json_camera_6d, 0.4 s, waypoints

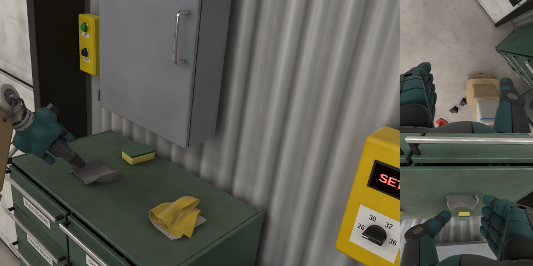R -377 60 1129, 33 50 80, -74 -39 55, 74, tips 0 -51 181, 43 49 183, 14 49 183, -14 49 183, -43 49 183. L -1014 68 1220, -10 91 40, 99 7 8, 156, tips 0 97 180, 43 -93 183, 14 -93 183, -14 -93 183, -43 -93 183. Camera 634, 9 -91 -40
{"right": {"position": [-0.377, 0.060, 1.129], "rotation": [-0.583, 0.776, -0.242, -0.741, -0.386, 0.550], "gripper": 0.074, "thumb": [0.000, -0.051, 0.181], "index": [0.043, 0.049, 0.183], "middle": [0.014, 0.049, 0.183], "ring": [-0.014, 0.049, 0.183], "little": [-0.043, 0.049, 0.183]}, "left": {"position": [-1.014, 0.068, 1.220], "rotation": [-0.044, -0.403, 0.914, 0.994, 0.070, 0.079], "gripper": 0.156, "thumb": [0.000, 0.097, 0.180], "index": [0.043, -0.093, 0.183], "middle": [0.014, -0.093, 0.183], "ring": [-0.014, -0.093, 0.183], "little": [-0.043, -0.093, 0.183]}}

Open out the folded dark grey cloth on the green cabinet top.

{"right": {"position": [-0.374, 0.059, 1.151], "rotation": [-0.648, 0.644, -0.407, -0.730, -0.373, 0.573], "gripper": 0.063, "thumb": [0.000, -0.046, 0.181], "index": [0.043, 0.043, 0.183], "middle": [0.014, 0.043, 0.183], "ring": [-0.014, 0.043, 0.183], "little": [-0.043, 0.043, 0.183]}, "left": {"position": [-1.013, 0.068, 1.220], "rotation": [-0.044, -0.402, 0.914, 0.994, 0.071, 0.079], "gripper": 0.156, "thumb": [0.000, 0.097, 0.180], "index": [0.043, -0.093, 0.183], "middle": [0.014, -0.093, 0.183], "ring": [-0.014, -0.093, 0.183], "little": [-0.043, -0.093, 0.183]}}
